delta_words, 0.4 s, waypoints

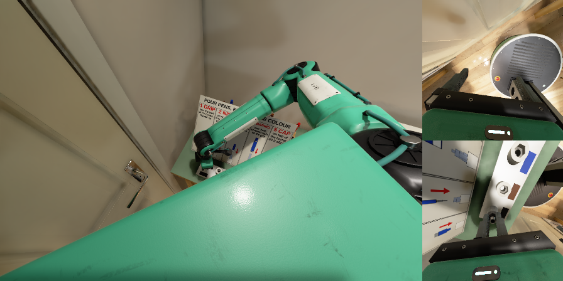R -21 758 305, 0 100 0, 12 0 -99, 15. L -294 977 -123, 0 100 0, 90 0 43, 110. Base. Head -26 60. Camera 1624, 0 87 50, 100 0 0

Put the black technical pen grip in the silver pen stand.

R left 2 down 3 near 2 ccw 1 close 15 L right 1 up 1 tipaway 0 B500500500
